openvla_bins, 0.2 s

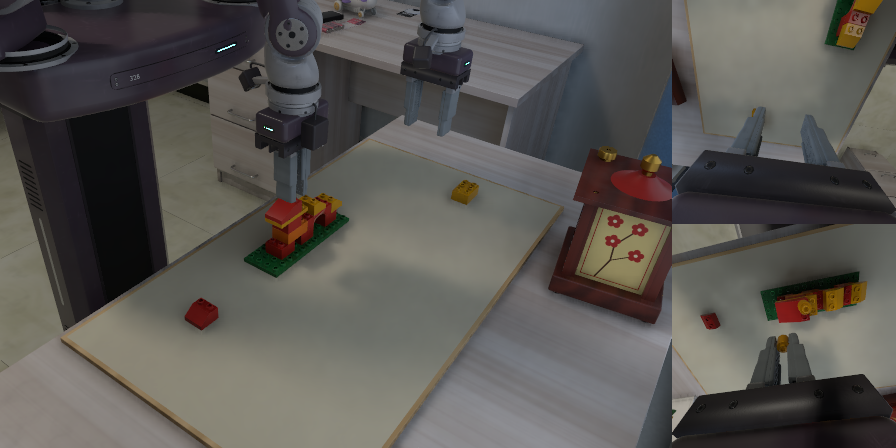R -61 -50 839, -5 83 56, 57 -44 69, 15. L 147 -165 974, -5 82 57, -82 -36 45, 49. Base. Camera 583, 5 -82 -57

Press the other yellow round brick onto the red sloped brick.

133 121 144 128 128 128 1 128 128 128 128 128 128 133 128 128 128
